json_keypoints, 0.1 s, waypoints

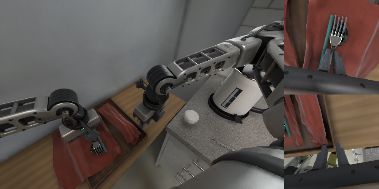R 306 -120 78, 4 17 -98, 39 -91 -15, 22. L 356 89 30, 0 0 -100, -31 95 0, 8. Base. Head -22 45. Camera 115 -31 448, 66 -27 -71, -37 -93 0
{"right": {"points": [301.5, -140.6, 196.5, 298.0, -100.4, 81.5, 314.6, -138.8, 75.4]}, "left": {"points": [355.8, 89.7, 149.6, 351.9, 102.7, 29.6, 360.4, 76.2, 29.7]}, "base": [0.0, 0.0, 0.000], "head": [-0.384, 0.785]}

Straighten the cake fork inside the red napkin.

{"right": {"points": [300.2, -139.4, 196.4, 297.9, -99.8, 81.2, 314.5, -138.2, 75.5]}, "left": {"points": [356.8, 89.4, 150.1, 350.8, 106.1, 30.2, 361.5, 72.7, 30.1]}, "base": [0.5, 0.0, 0.000], "head": [-0.383, 0.785]}
